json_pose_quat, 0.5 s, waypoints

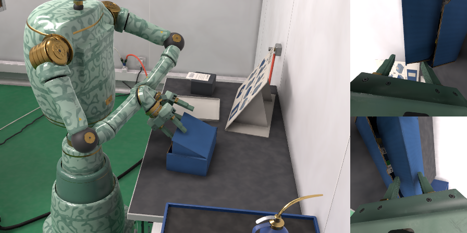R 470 -66 963, 74 4 -67, 67 5 74, 47. L 468 74 974, 94 6 -34, -34 24 -91, 69. Base. Camera 864 -1487 1912, -24 83 -51, 96 29 3
{"right": {"position": [0.470, -0.066, 0.963], "rotation": [0.284, 0.623, 0.668, 0.292], "gripper": 0.047}, "left": {"position": [0.468, 0.074, 0.974], "rotation": [0.467, -0.518, 0.632, -0.337], "gripper": 0.069}, "base": [0.000, 0.000, 0.000]}

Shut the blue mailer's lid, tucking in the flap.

{"right": {"position": [0.466, -0.066, 0.958], "rotation": [0.185, 0.659, 0.703, 0.190]}, "left": {"position": [0.467, 0.085, 0.982], "rotation": [0.465, -0.520, 0.634, -0.334], "gripper": 0.070}}
